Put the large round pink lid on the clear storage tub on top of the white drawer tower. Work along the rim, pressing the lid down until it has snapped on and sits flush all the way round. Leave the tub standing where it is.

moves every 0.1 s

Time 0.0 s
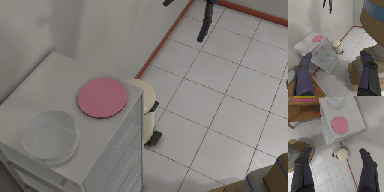C554 R530660435449585484438477575126t500426646i500574647e610569463 L573664310473546585596523518126t500575646i500426647e630656221

R501499500 L501499500
Rt500498499i500503499
Rt500490494i500510495
Rt500481487i500520488
Rt500477483i500524484
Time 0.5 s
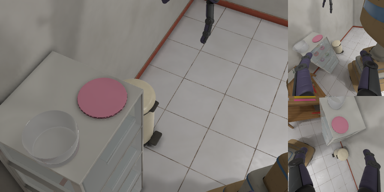C554 R530660435449585484438477575126t500412638i500586640e610569463 L573664310473546585596523518126t500575646i500426647e629656221

Rt500482486i500520486
hold
hold
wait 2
R501498501
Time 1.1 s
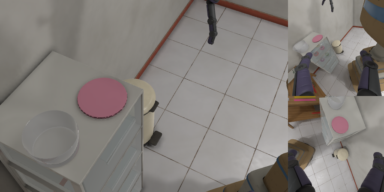C554 R530660435449585484438477575126t500398627i500602629e610569463 L573664310473546585596523518126t500575646i500426647e629656221

R497497503498502502500
R490496507496505504500e500510512
R483496512493508506500e499518520
R477496516491510508500e499525526
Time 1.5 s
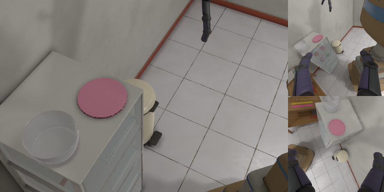C554 R527659437445582483443478579126t500398627i500602629e611573468 L573664310473546585596523518126t500575646i500426647e629656221

R474498519489513509500e497532529
R470501521487515509500e493539531
R467507522486516508500e488547531
R465514519487516507500e482552528
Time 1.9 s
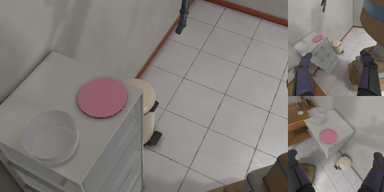C554 R512659447430569481465490593126t500398627i500602629e608590482 L573664310473546585596523518126t500575646i500426647e630656221

R463522512487516506500e474557523
R463527503488514503500e468556515
R463530493490512501500e461556507
R464530482493509501500e456551499
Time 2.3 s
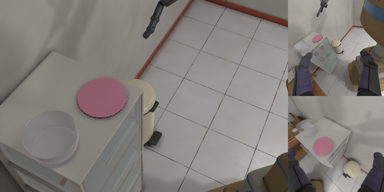C554 R495672449424563484485507599126t500398627i500602629e595615489 L573664310473546585596523518126t500575646i500426647e629656221

R464527472496507500500
R466522465498505500500
R470516461501503500500e452526478
R472510459503501501500e454518472
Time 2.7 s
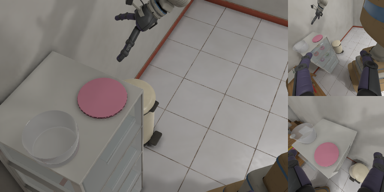C554 R480682438423563487492511599126t500398627i500602629e574630482 L573664310473546585596523518126t500575646i500426647e630656221

R475502461505500502500e459509473
R481498466505500502500e466505473
R486495472505500503500e473501475
R490495479505500503500
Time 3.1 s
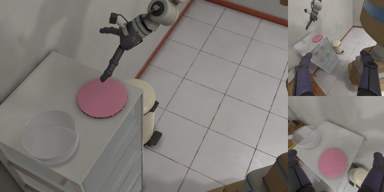C554 R469683422422562491492504600126t500398627i500602629e559633471 L573664310473546585596523518126t500575646i500426647e630656221

R493495487503499502500
R497495493
hold
hold
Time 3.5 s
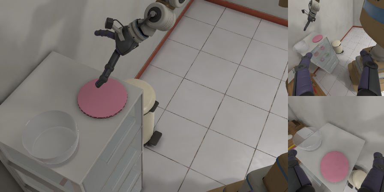C554 R466682417421560492491500600126t500398627i500602629e556633468 L573664310473546585596523518126t500575646i500426647e629656220

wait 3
R502498500
R503497500
hold
hold
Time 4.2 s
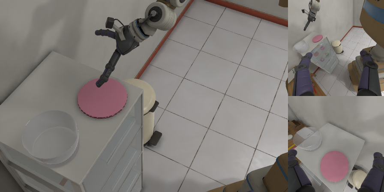C554 R467682417421560492491500600126t500398627i500602629e556633468 L573664310473546585596523518126t500575646i500426647e629656220

hold
R501500500 L502500500
R501504500e498507498 L502504500e500504500
R502510500e498515498 L501510500e499510500
R502515500e498522498 L501515500e499516500
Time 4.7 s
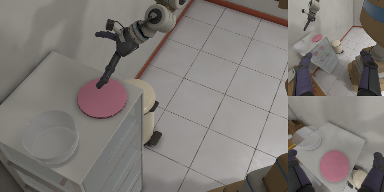C554 R467684417421560492491501600126t500398627i500602629e556636468 L573667310474546585596523518126t500575646i500426647e630659220

R501520500e499526498 L501520499e500521500
R501524499e499527498 L501525499e501523500
R501525500e499528498 L501526500e501524500
R501521500e499526498 L501522500e499522500
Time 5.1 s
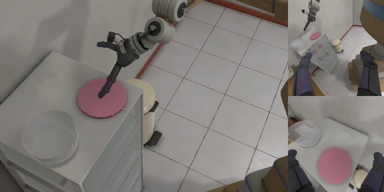C554 R467695417421560492491501600126t500398627i500602629e556648468 L573678310473546585596523518126t500575646i500426647e630669220

R502519500e498524498 L502519500e498521500
R502520500e498524498 L502520500e499522500
R501521500e498525498 L501521500e499523500
R501519500e498524498 L501519500e498521500
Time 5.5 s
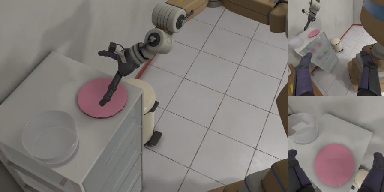C554 R467705417421560492491500600126t500398627i500602629e556658468 L573687310473546585596523518126t500575646i500426647e630678220

R502520500e498524498 L501520500e499521500
R501519500e498524498 L501520499e499521500
R501518500e498523498 L502519499e499521500
R501518499e498523498 L502518500e498520500
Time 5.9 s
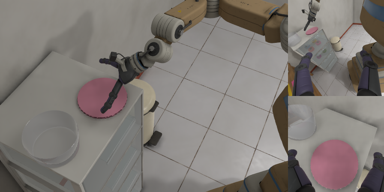C554 R467715417421561492491500600126t500398627i500602629e556669468 L573697310473546585596523518126t500575646i500426647e630688220

R501518500e498523498 L501519500e498520500
R502518500e498523498 L501519500e498520499
R502515500e497523498 L501516500e497519499
R501509500e497519498 L502510500e496515499
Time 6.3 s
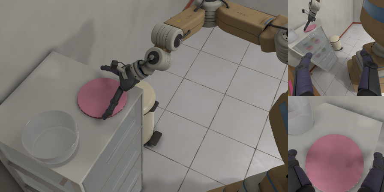C554 R467722417421560492491500600126t500398627i500602629e556679468 L573705310473546585596523518126t500575646i500426647e629696219

R501502500e498510498 L501503500e497506499
hold
hold
hold
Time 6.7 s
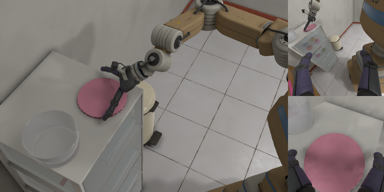C554 R467724417421560492491501600126t500398627i500602629e556681468 L573706310473546585596523518126t500575646i500426647e629698219

hold
Rt500504502i500497502
R501500499501501500500t500503502i500495504
R502502498i500498501
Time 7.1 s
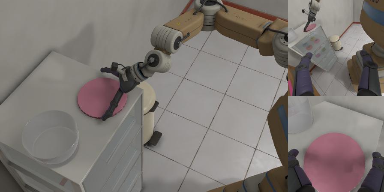C554 R467724417421560493491500600126t500401628i500600630e555681468 L573706310473546585596523518126t500575646i500426647e629698219

R502504498t500504503i500493505
R502505499t500509506i500486509
R501504500500500501500t500500501i500501499
R501504500t500497498
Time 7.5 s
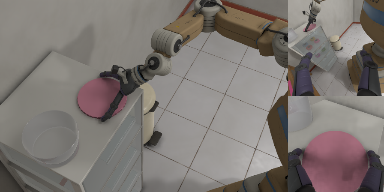C554 R467727417420560493491500600126t500405632i500593635e555682468 L573706310473546585596523518126t500575646i500426647e629698219

R502504500
R502504500
R501504500
R501504500
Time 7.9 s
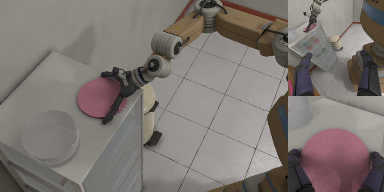C554 R467729417420560493492500600126t500402629i500598631e556683468 L573706310473546585596523518126t500575646i500426647e629698219

R501505500
R501498500
hold
hold
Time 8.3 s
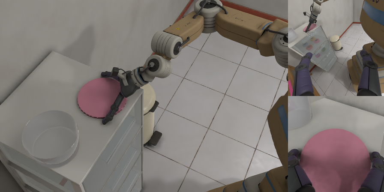C554 R467729417420560493491500600126t500401629i500598631e556683468 L573706310473546585596523518126t500575646i500426647e629698219

hold
hold
hold
R501497500t500511509i500489507
R501496500500499500500t500512510i500487508
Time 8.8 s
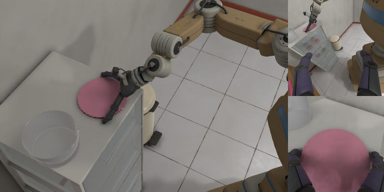C554 R467729417420560493491500600126t500403630i500597632e556683468 L573706310473546585596523518126t500575646i500426647e629698219

Rt500512510i500488508
Rt500513509i500490507
Rt500502501i500496502
Rt500501500i500494503
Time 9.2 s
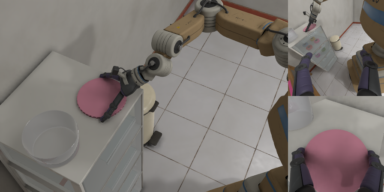C554 R467728416420560492491500600126t500410637i500590637e556683468 L573706310473546585596523518126t500575646i500426647e629698219

R501500501i500493503
Rt500503501
R501498499
R501492499
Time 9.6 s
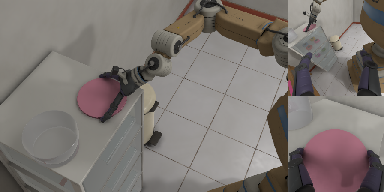C554 R467728416420560493491500600126t500410636i500589637e556683468 L573706310473546585596523518126t500575646i500426647e629698219

R500482498
R498465495500499500500
R496453492
R491452484500497499500
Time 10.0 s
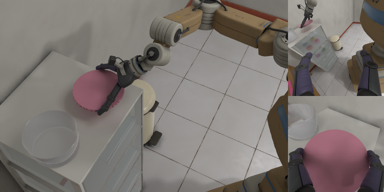C554 R465713414420560491489500599126t500410636i500589637e553678466 L573706310473546585596523518126t500575646i500426647e629698219

R485459476500496499500
R478471467500496500500
R474485460500496500500
R472494457500495500500
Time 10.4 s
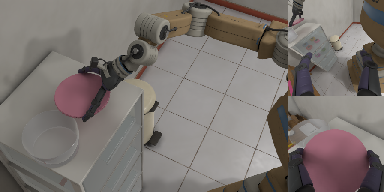C554 R456703401422561486483500598126t500410636i500589637e542674452 L573706310473546585596523518126t500575646i500426647e629698219

R473498457500495501500
R473499457500496501500e484489460
R473500458500496501500e487481457
R476501463500497502500e491484458
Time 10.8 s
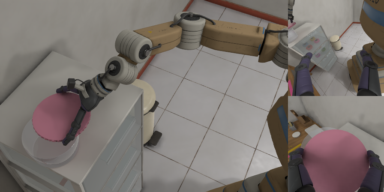C554 R441703380424561480475500597126t500410636i500589637e535668434 L573706310473546585596523518126t500575646i500426647e629698219

R479502468500498502500e493487457
R485504477500499501500e497492462
R490503486e498496472
R496501495e500500485
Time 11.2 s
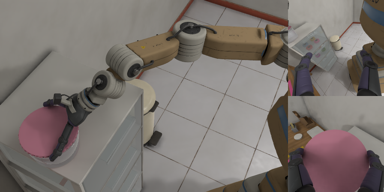C554 R435705370424561479474500596126t500410636i500589637e534664419 L573706310473546585596523518126t500575646i500426647e629698219

Re500501494
R502499501
Ri500496502
R502500501500500501500
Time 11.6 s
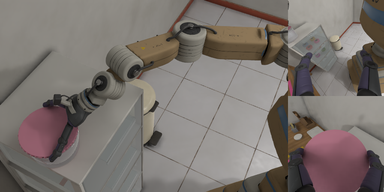C554 R435705370423560479474500597126t500410636i500589637e534664418 L573706310473546585596523518126t500575646i500426647e629698219

R502502501
R503505501500500502500
R503506501e499501502
R502505502
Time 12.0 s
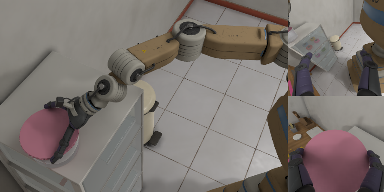C554 R435708370422559479474499597126t500410636i500589637e534665420 L573706310473546585596523518126t500575646i500426647e629698219

R502503501
R502503501
hold
hold
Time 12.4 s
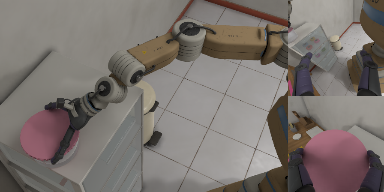C554 R435709371422559479474499597126t500410636i500589637e534665420 L573706310473546585596523518126t500575646i500426647e629698219

R502499501500500499500i500497502e499496494
R502498500500500498500t500501501i500499501e499494491
R502493500t500499499i500501499e499492491
R501488501t500496497i500503498e501491493
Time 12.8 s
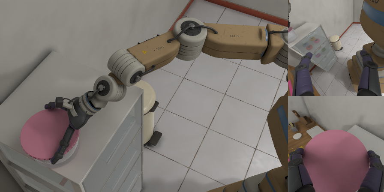C554 R435708370423560479474500597126t500409635i500590636e534663419 L573707310473546585596523518126t500575646i500426647e629698219

R501484501t500494495i500505496e500489492
R502484501t500492493i500509494e501489493
R502489501t500495495e501493494
Ri500505497
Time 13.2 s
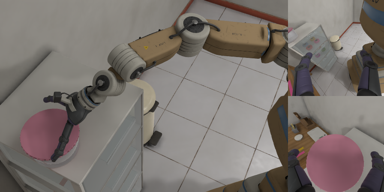C554 R435703370423560479474500597126t500401629i500597632e534658418 L573706310473546585596523518126t500575646i500426647e629698219

hold
hold
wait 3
R502499502
hold
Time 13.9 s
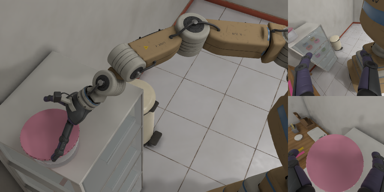C554 R435703371423560479474500597126t500401628i500598631e534658418 L573706310473546585596523518126t500575646i500426647e629698219

hold
hold
R504498501t500512510i500487508
R505498501
R505498501t500511509i500488508
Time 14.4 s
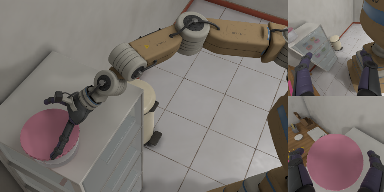C554 R436703371423560479474500597126t500411637i500588638e534658419 L573706310473546585596523518126t500575646i500426647e629698219

R505498502t500510508i500489508
R504497502t500510507i500488507
R504497501t500511507i500487507
Rt500511504i500487504
